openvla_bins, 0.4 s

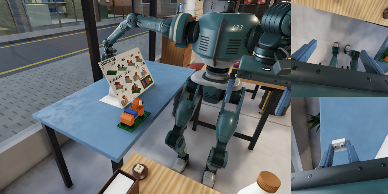R -284 -223 1369, -1 86 51, 99 9 -14, 30. L 288 18 456, 0 87 50, -86 -26 44, 110. Base. Camera 575, 0 -86 -50

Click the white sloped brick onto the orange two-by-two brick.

129 78 90 126 128 128 0 128 128 128 128 128 128 255 128 128 128
